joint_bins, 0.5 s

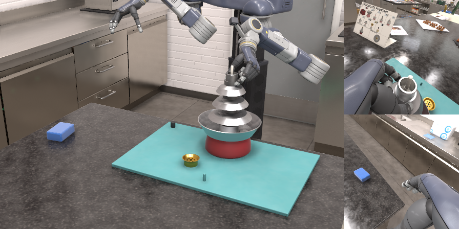R joints -58 90 48 114 -74 -99 -5, 473 -153 335, 24 34 -91, 82 -57 0, 96, tips 15 -12 123, 21 106 124, 4 106 125, -13 107 122, -28 104 102. L joints 91 71 -64 124 37 -91 110, 447 449 267, 70 -9 -71, -14 -99 -1, 24, tips 15 -20 124, 16 -73 125, 6 -45 63, -10 -43 55, -22 -42 51. Torso joints 631. Base. Camera 1536 1494 776, -57 -72 -39, -78 62 0

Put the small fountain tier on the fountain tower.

128 128 128 128 128 128 128 255 128 128 128 128 128 128 128 128 128 128 128 128 128 128 128 128 128 128 128 128 128 128 95 127 147 131 127 108 131 128 129 132 128 129 130 128 129 129 128 128 128 128
